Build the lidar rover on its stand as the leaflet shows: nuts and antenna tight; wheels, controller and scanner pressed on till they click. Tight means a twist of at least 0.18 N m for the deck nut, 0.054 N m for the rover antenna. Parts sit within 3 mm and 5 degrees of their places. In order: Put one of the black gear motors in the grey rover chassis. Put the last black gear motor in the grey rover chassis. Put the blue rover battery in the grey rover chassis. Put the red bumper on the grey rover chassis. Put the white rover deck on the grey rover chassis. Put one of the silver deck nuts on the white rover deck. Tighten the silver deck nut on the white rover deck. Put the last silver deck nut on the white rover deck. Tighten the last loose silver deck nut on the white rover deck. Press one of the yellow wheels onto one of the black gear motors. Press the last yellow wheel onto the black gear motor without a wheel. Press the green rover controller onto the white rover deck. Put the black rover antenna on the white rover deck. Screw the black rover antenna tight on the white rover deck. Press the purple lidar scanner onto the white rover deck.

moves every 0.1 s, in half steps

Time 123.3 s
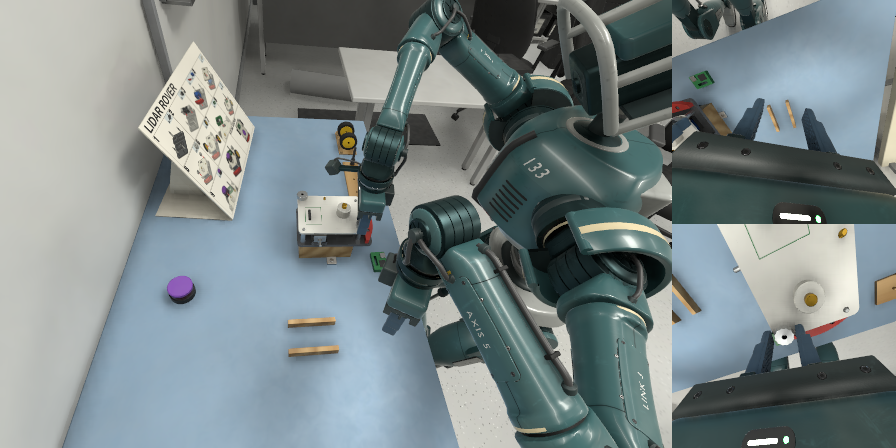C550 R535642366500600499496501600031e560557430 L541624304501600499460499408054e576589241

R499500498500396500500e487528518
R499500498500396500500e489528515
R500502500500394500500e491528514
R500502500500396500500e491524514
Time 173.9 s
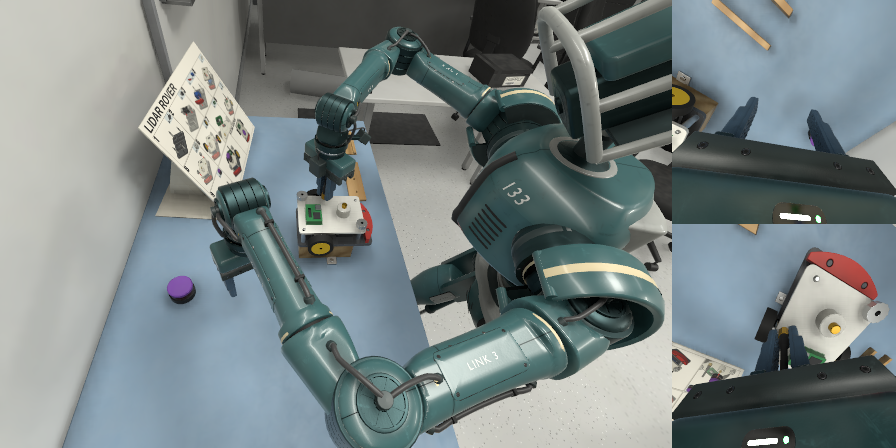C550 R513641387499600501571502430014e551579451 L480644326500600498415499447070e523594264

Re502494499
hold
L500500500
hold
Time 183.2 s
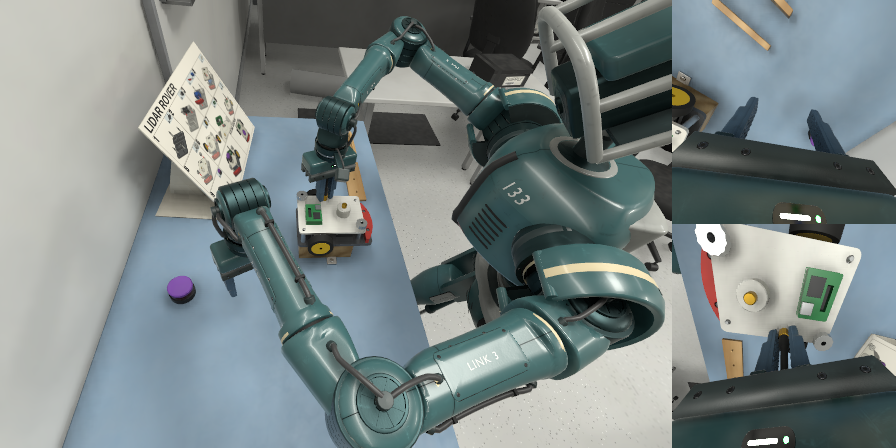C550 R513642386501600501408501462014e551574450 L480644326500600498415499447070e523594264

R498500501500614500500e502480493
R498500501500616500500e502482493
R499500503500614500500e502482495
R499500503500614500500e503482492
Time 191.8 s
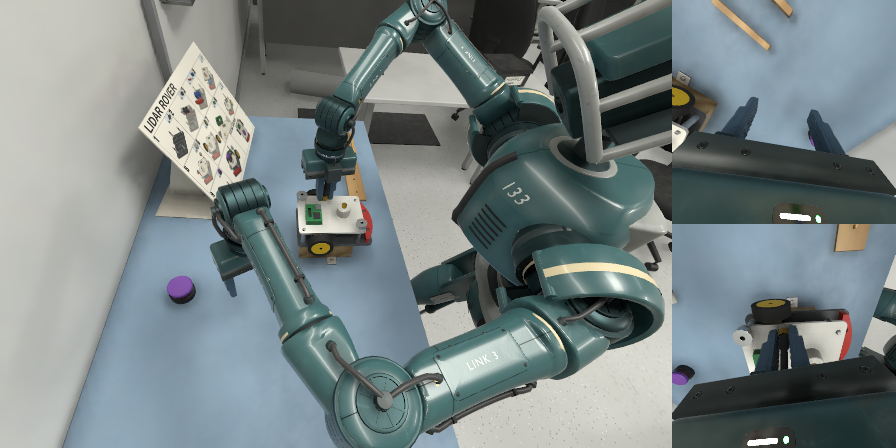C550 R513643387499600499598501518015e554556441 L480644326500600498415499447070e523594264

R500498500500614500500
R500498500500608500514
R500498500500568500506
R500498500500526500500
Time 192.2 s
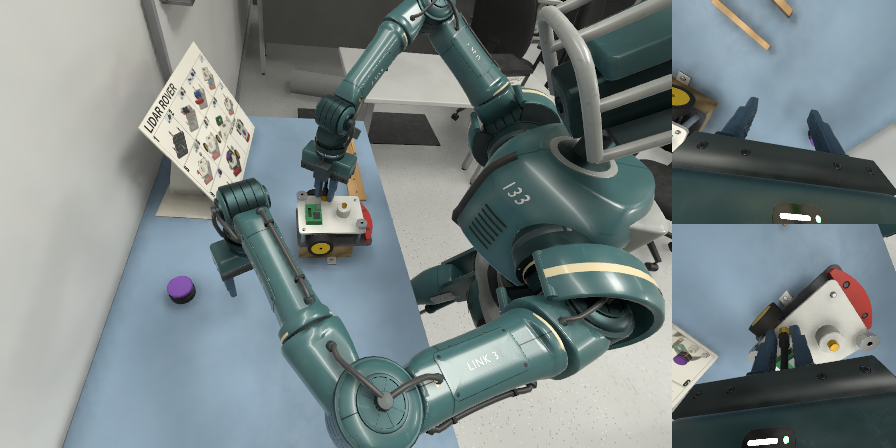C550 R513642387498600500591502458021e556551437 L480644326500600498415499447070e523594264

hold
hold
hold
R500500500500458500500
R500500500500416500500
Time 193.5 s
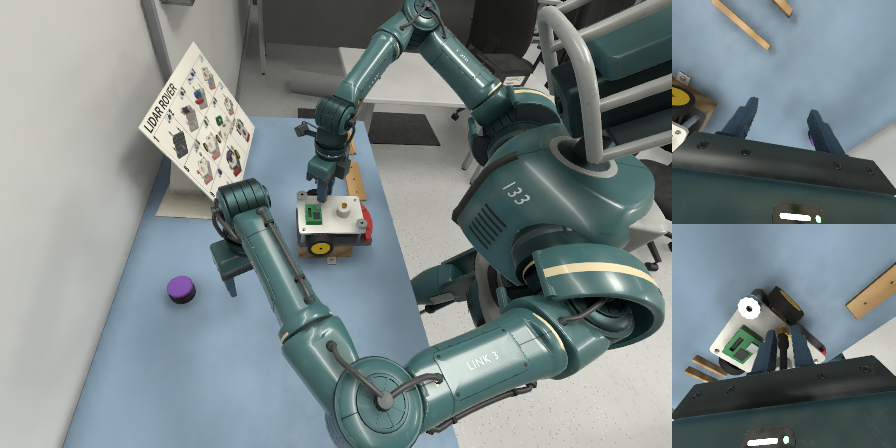C550 R513642387500600499547501588021e553562445 L480644326500600498415499447070e523594264

R500500500500396500500
R500500500500398500500
R500500500500398500500e497516510
R500500500498398501500e498512507
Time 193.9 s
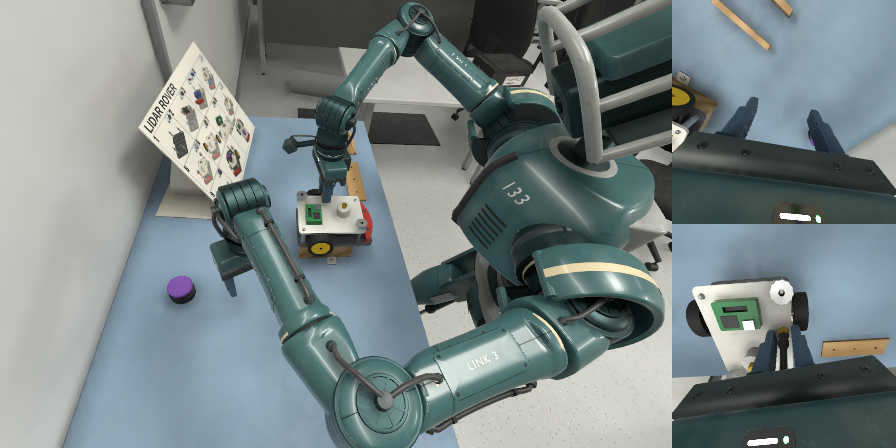C550 R513642387501600499464501593021e552566447 L480644326500600498415499447070e523594264

R500500500500398500500
R500500500500398500500
R499500498500398500500
R499500498500398500500
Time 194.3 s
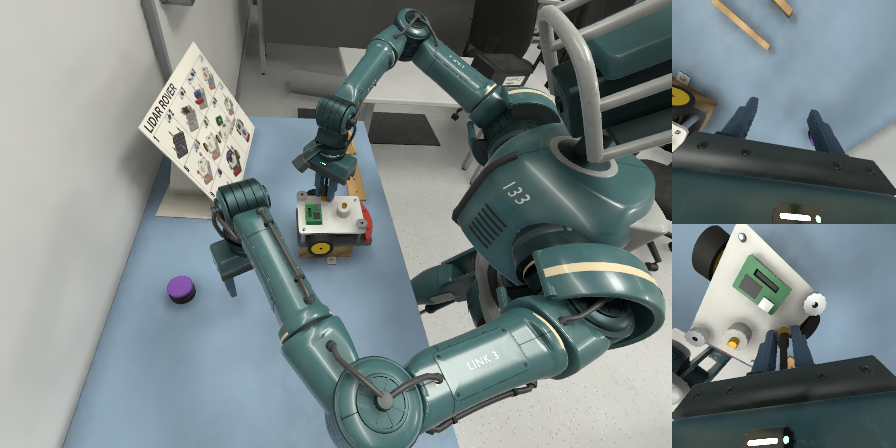C550 R513642387501600500410501544021e552570449 L480644326500600498415499447070e523594264

R500500500500396500500e497512503
R498500501500404500500e499510503
R500500500500440500500
hold
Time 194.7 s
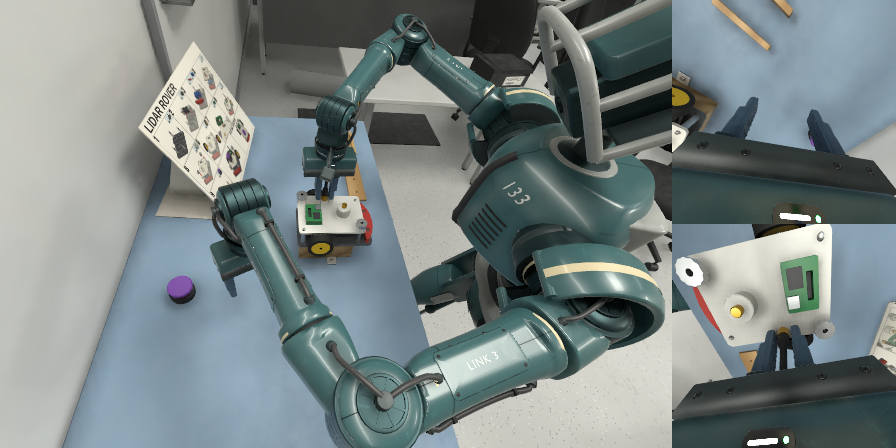C550 R513642387501600501402501482021e551572449 L480644326500600498415499447070e523594264

R500500500500496500500
R500500500500500500495
hold
R500500500500500500495
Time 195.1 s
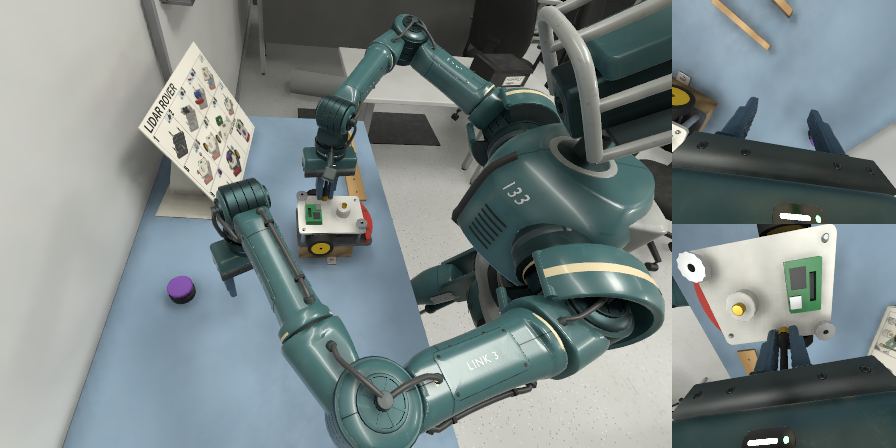C550 R513642387501600501402502481016e551572450 L480644326500600498415499447070e523594264

R500500500500500500495
hold
R500500500500500500495
R500500500500508500500
R498500501500546500500
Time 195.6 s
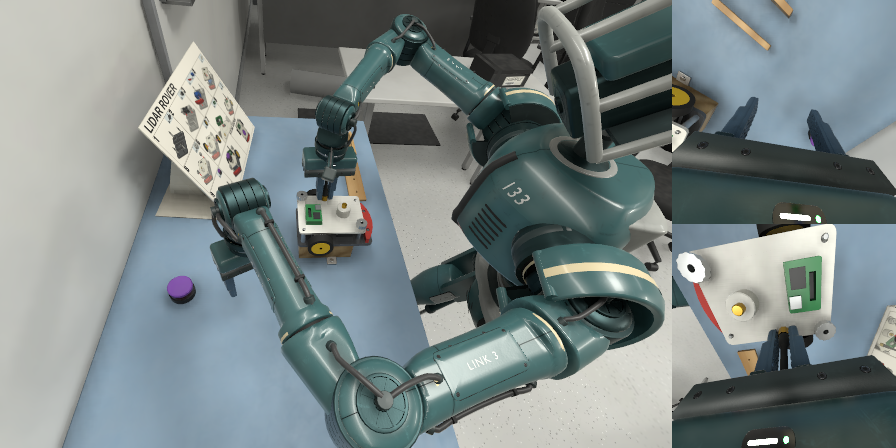C550 R513642387501600501402502483015e551572450 L480644326500600498415499447070e523594264

R498500501500588500500
R498500501500608500500e502482493
R500500500500614500500e503478492
R500500500500614500500e503480492
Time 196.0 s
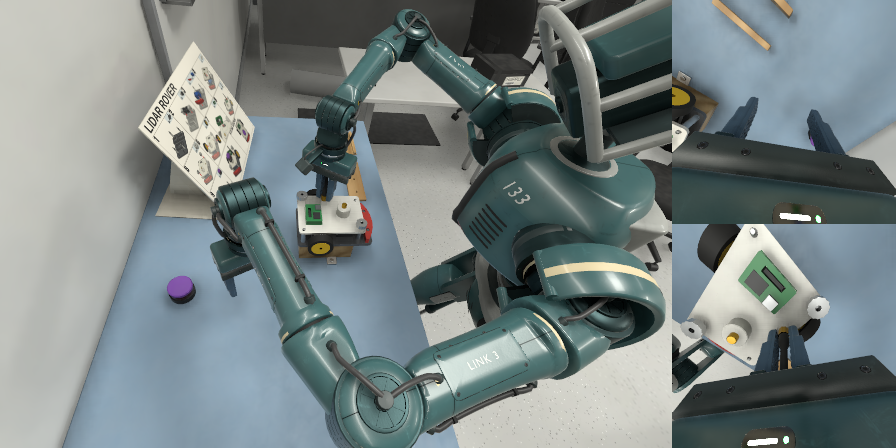C550 R513642387502600499415502552015e552569448 L480644326500600498415499447070e523594264

R500500500500612500500e503482492
R498502501500614500500e503480490
R498502501500610500500
R498500501500596500500
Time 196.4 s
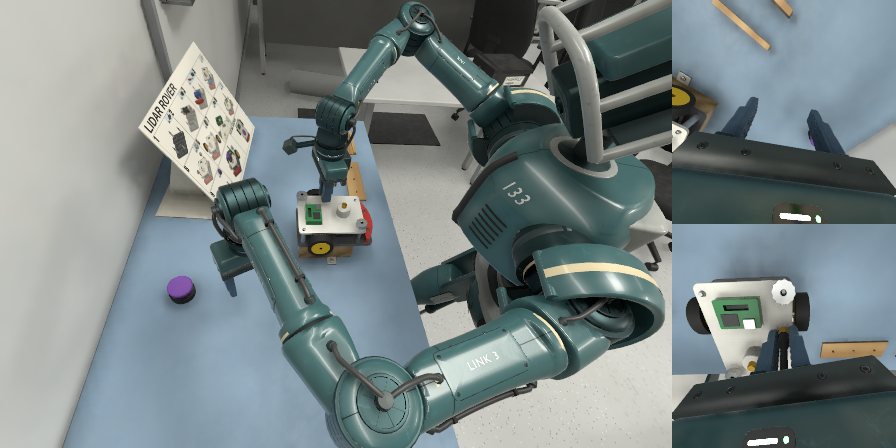C550 R513642387501600498479502598015e553565447 L480644326500600498415499447070e523594264

R500500500500580500500
R500500500500570500500
R500500500500568500500
R500500500502570499500
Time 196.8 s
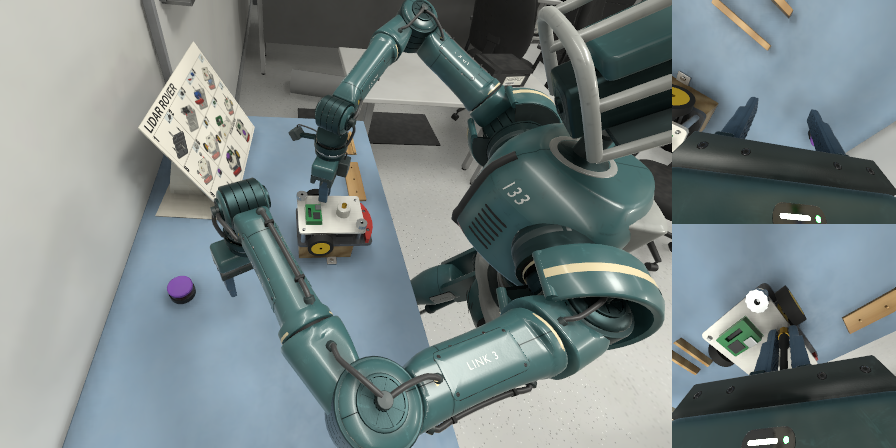C550 R513642387500600498533502594015e553563446 L480644326500600498415499447070e523594264

R500500500502566499500e502480489
R500500500500542500500
hold
hold
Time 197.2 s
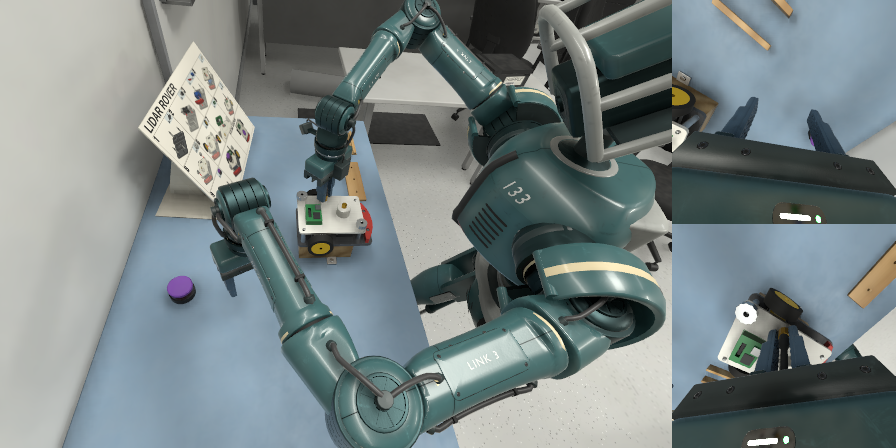C550 R513642387499600498560502580015e553560444 L480644326500600498415499447070e523594264

hold
R500500500500528500500
R500500500500552500500
R500500500500540500500
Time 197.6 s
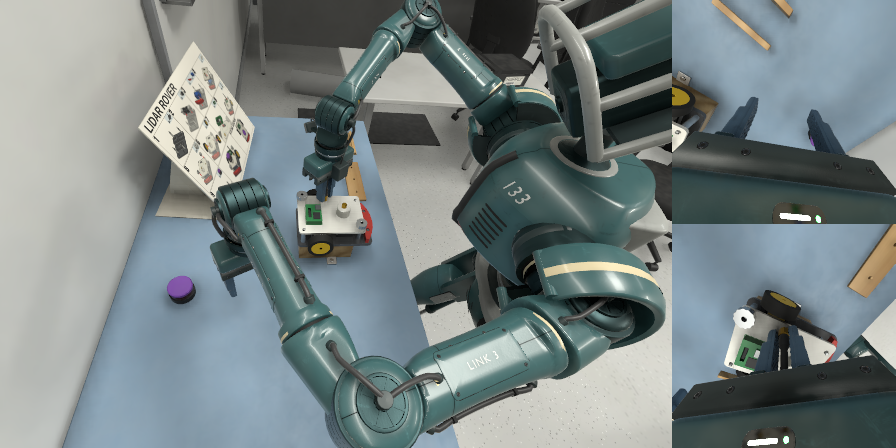C550 R513642387499600499574502567015e554559444 L480644326500600498415499447070e523594264

R502500499500516500500
hold
hold
R500500500500500500514
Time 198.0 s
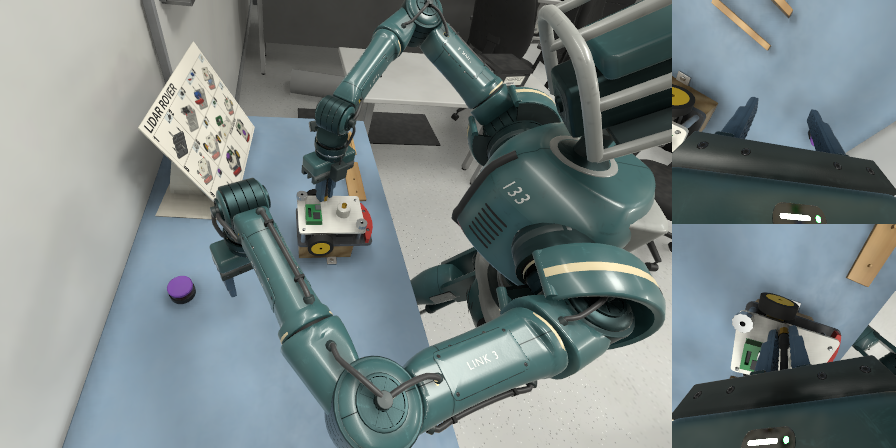C550 R513642387499600499578502562015e554559443 L480644326500600498415499447070e523594264

R500500500500500500509
hold
hold
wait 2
R500480500 L474506506505490502500
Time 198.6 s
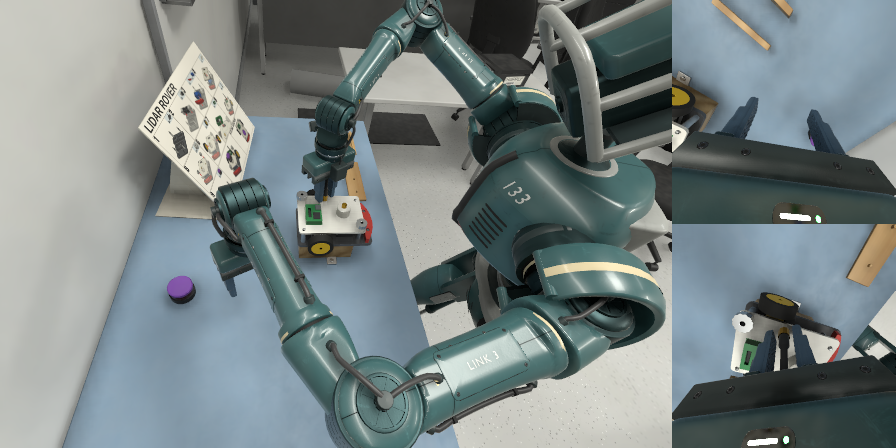C550 R513642387499600499578502562024e554559443 L480644326500600498415499447070e523594264

R499458498 L446512510508482505500
R499444498 L428516513511476506500
R501440502 L420516516512472510500
R505424509 L416520515511470513500e488506537
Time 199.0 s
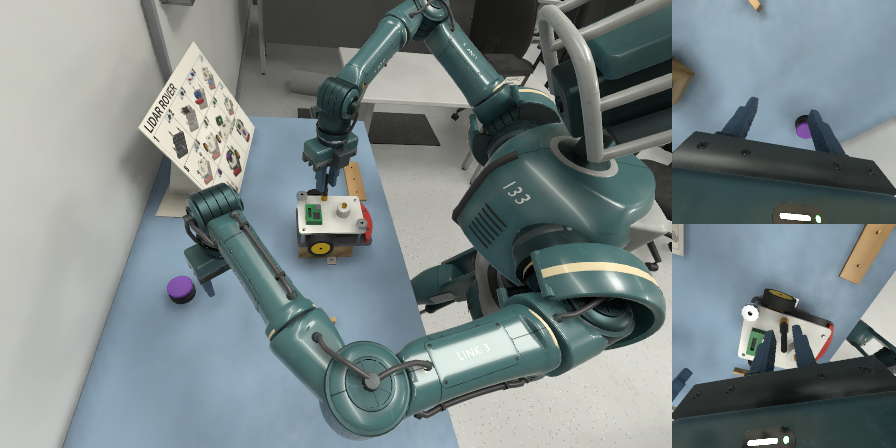C550 R513632387498600499578502562024e557555444 L466647328495600506425500434070e521596270

R511414517500502500500 L416522515511472513500
R522416530500504500500 L416522515511472513500
R533428541499506498500e552472534 L420528514509472514500
R546450557499508498500 L429530510507474512500
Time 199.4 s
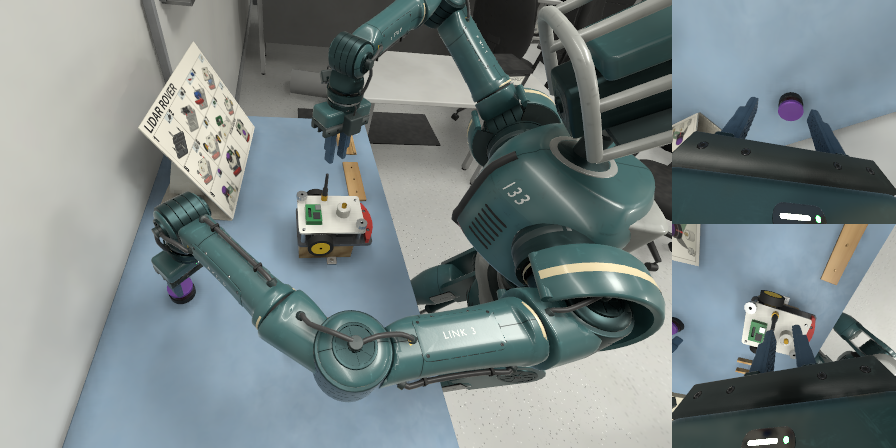C550 R517615392498600498580502560024e566549449 L448652331485598511440500420070e519598280

R555470571502508499500 L441532508506480510500
R563492581502510499500 L462528506503488507500
R564508583500510500500 L480522503502494506500
R564520583500510500500 L492512501
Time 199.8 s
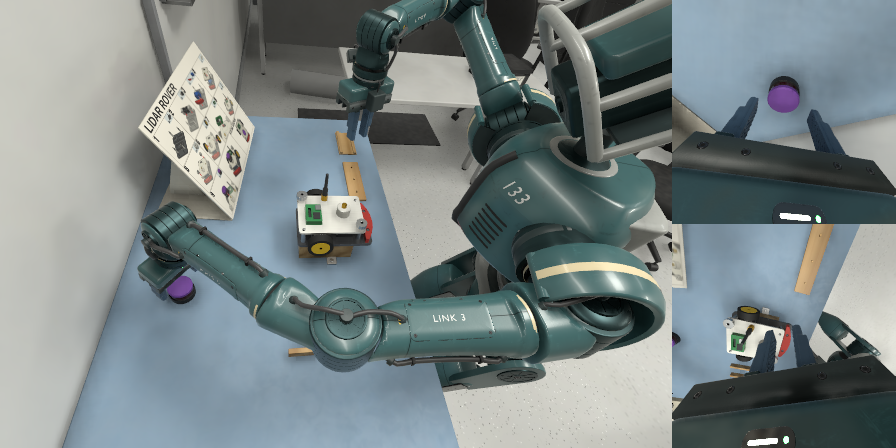C550 R530611409498600498584503554024e581552464 L440658332479597512449499414070e518601288

R561528580501510497500
R557536577501510497500
R553542572500510500500e568576555
R546540559500508500500
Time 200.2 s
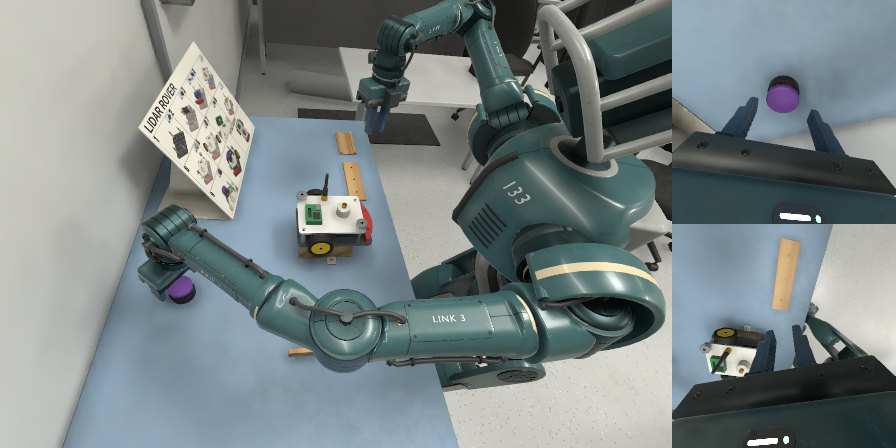C550 R542619425498600498588503548024e597565477 L439658332478597512449499414070e518602288

R536532544502506499500
R522522528502504499500
R511514517
R504506509
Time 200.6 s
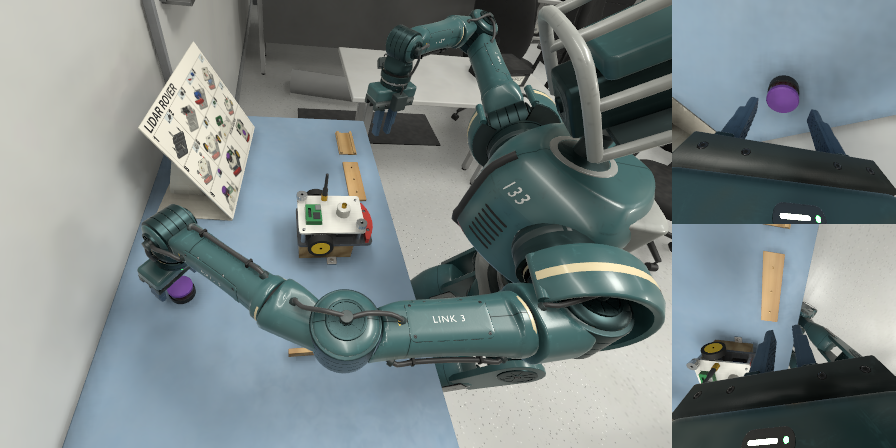C550 R547624432498600498589502545024e604573481 L439658332478597512449499414070e518602287

R501502502
hold
hold
R500500500 L500520504
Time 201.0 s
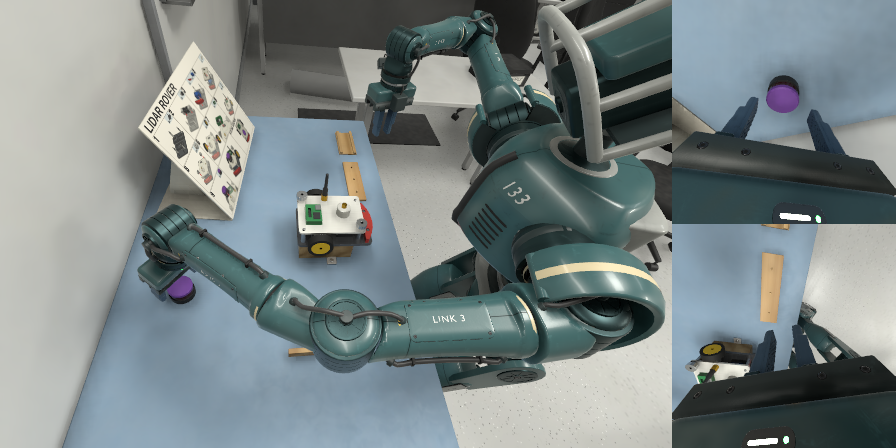C550 R548624432498600499589502545024e604574481 L439658332478597512449499414070e518602287

L498540507
L498548507
L499542503
L500532500
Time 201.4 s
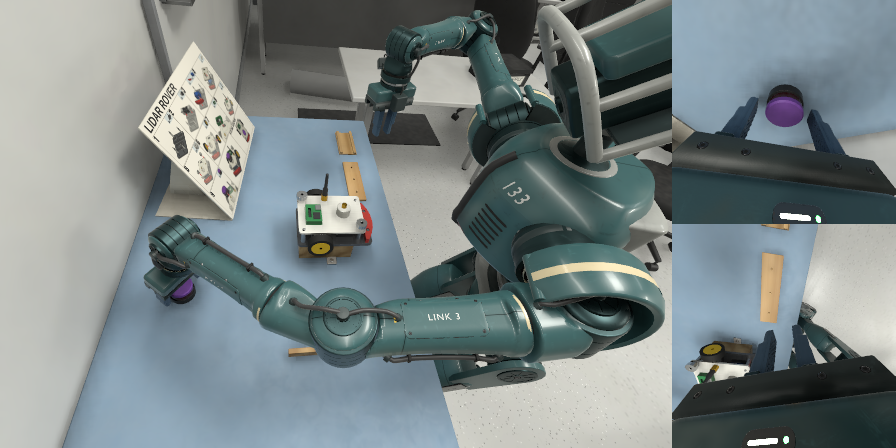C550 R548624432498600499589502545024e604574481 L439667333478597512449499414070e518606290

L500522500
L500510500
L500504500
hold
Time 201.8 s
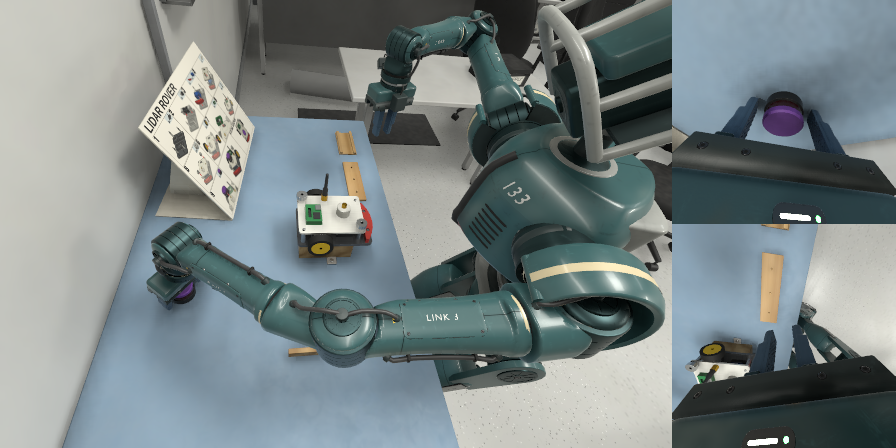C550 R548624432498600499589502545024e604574481 L439670333478597512449499414070e518608291

L500500500500500500460
L500500500500500500460
L500500500500500500460
L500500500500500500460
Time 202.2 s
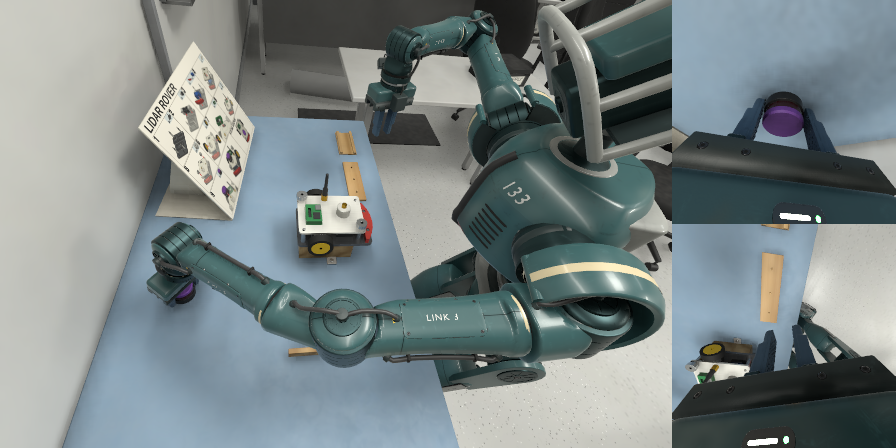C550 R548624432498600499589502545024e604574481 L439670333478597512449499414051e518608291

L500500500500500500460
L500500500500500500490
L500500500500500500490
L500500500500500500490
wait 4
L506476504
L516452509e496472474
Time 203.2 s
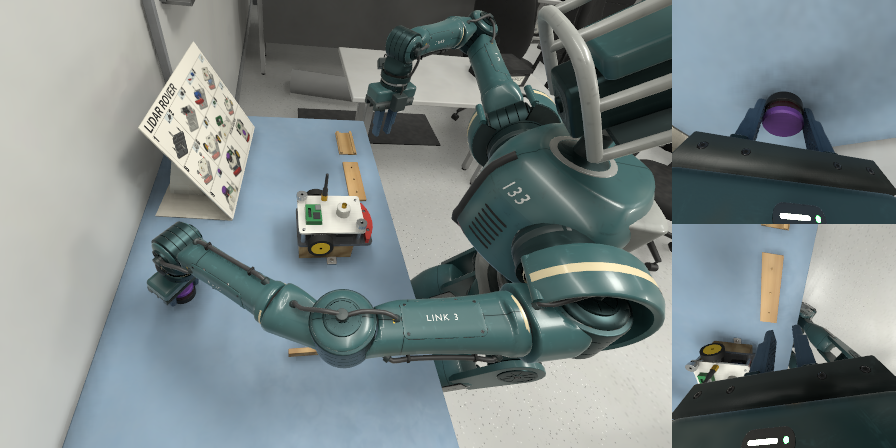C550 R547624432498600499589502545024e604574481 L440669333478597512449499414050e518607290

L539432519
L565430531
L580432540
L586438544
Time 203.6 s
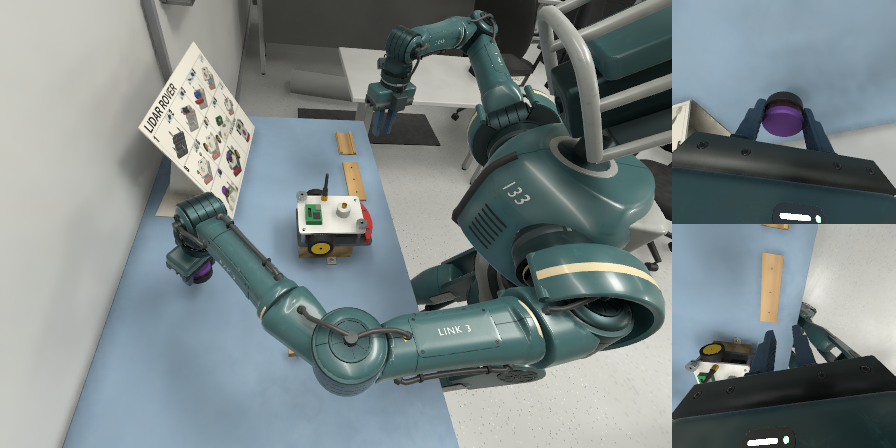C550 R548624432498600499589502545024e604574481 L451654339478597512449499414050e519600280

L589442547
L589448547e500470489
L593450548e500468496
L593454546e500474500
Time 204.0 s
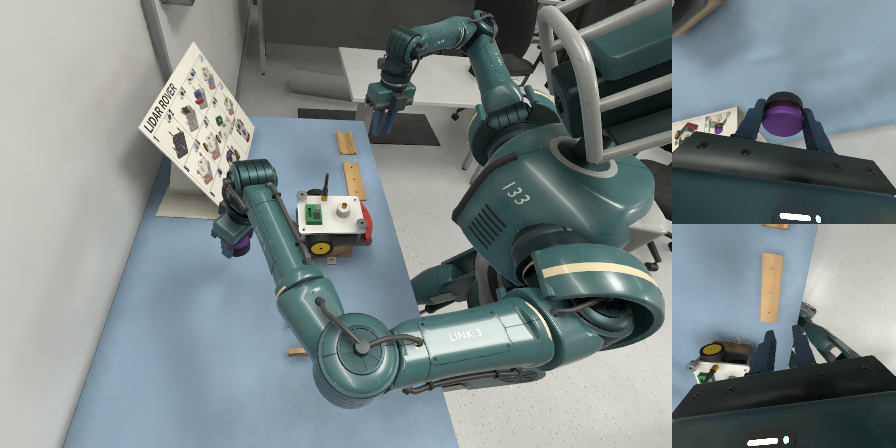C550 R548624432498600499589502545024e604574481 L470643349478597512449499414050e519594276

L593458546e499476509
L594460550
L596464549
L598462550
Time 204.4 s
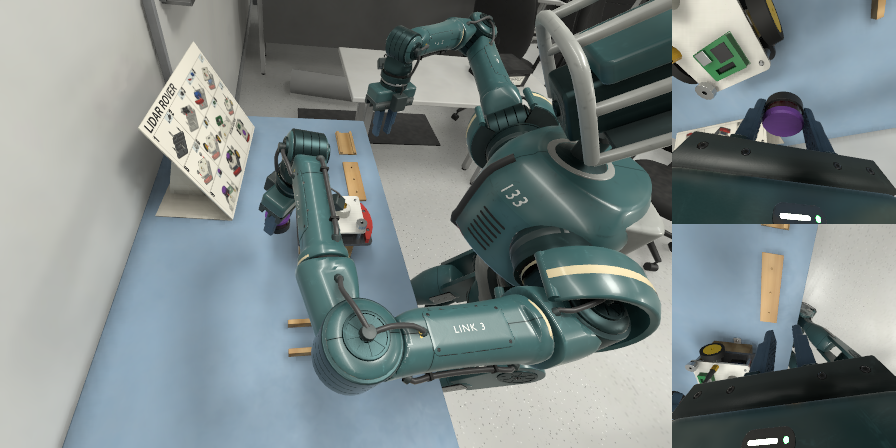C550 R548624432498600499589502545024e604575481 L490635359478597512449499414050e519589279

L600470547
L597476546
L595482547
L591488548
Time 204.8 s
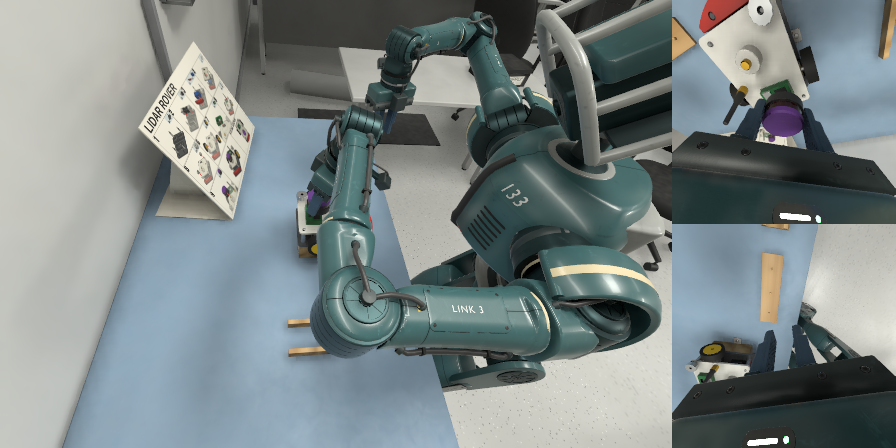C550 R548624432498600499589502545024e604574481 L511629369478597512449499414050e518586288

L578502541
L558516529e500496539
L532522516
L510520505
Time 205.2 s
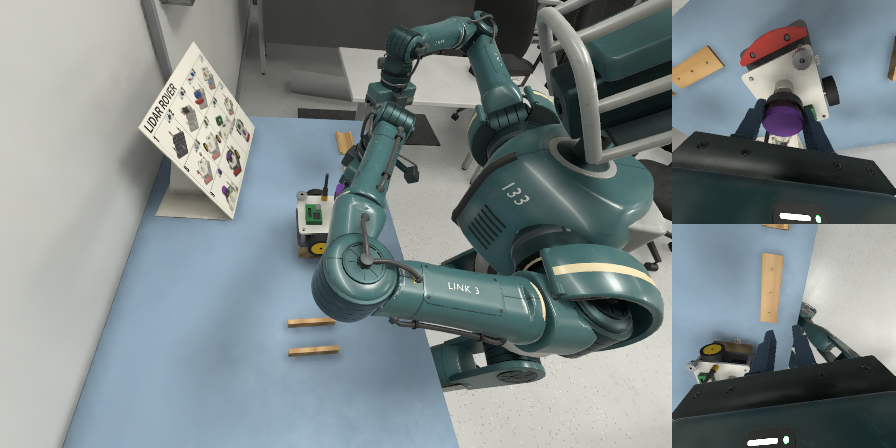C550 R548624432498600499589502545024e604574481 L523631375478597512449499414050e518584296

hold
L500504500
L500500500
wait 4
L498502501
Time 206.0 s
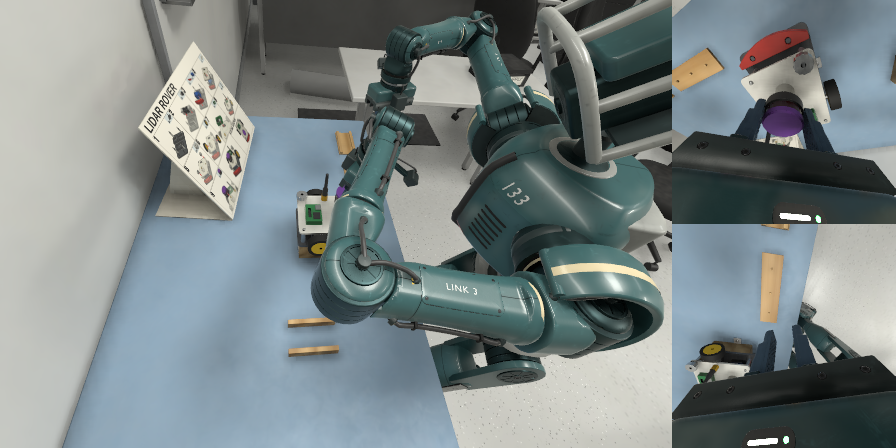C550 R548624432498600499589502545024e604574481 L524633376478597512449499414050e518586296

L499506503
L499510503
L501510502
L500508500
